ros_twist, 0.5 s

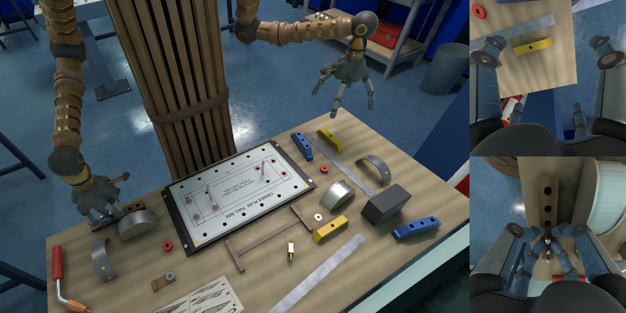R 217 -446 39, 0 0 -100, 70 -71 0, 28, tips 0 -24 179, 24 0 179, 0 24 179, -24 0 179. L 283 520 175, 0 0 -100, -87 -50 0, 195, tips 0 110 179, 110 0 179, 0 -110 179, -110 0 179. Base. Camera 839 -231 813, -60 28 -75, 48 87 -6

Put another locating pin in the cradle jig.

right_twist: {linear: {x: 0.000, y: 0.000, z: 0.000}, angular: {x: 0.00, y: 0.00, z: 0.00}}
right_gripper: {position: 0.011}
right_thumb: {thumb_x: 0.000, thumb_y: 0.019, thumb_z: 0.000}
right_index: {index_x: -0.013, index_y: 0.000, index_z: 0.000}
right_middle: {middle_x: 0.000, middle_y: -0.017, middle_z: 0.001}
right_ring: {ring_x: 0.014, ring_y: 0.000, ring_z: 0.001}
left_twist: {linear: {x: 0.000, y: 0.000, z: 0.000}, angular: {x: 0.00, y: 0.00, z: 0.00}}
left_gripper: {position: 0.195}
left_thumb: {thumb_x: 0.000, thumb_y: 0.000, thumb_z: 0.000}
left_index: {index_x: 0.000, index_y: 0.000, index_z: 0.000}
left_middle: {middle_x: 0.000, middle_y: 0.000, middle_z: 0.000}
left_ring: {ring_x: 0.000, ring_y: 0.000, ring_z: 0.000}
cmd_vel: {linear: {x: 0.000, y: 0.000}, angular: {z: 0.000}}
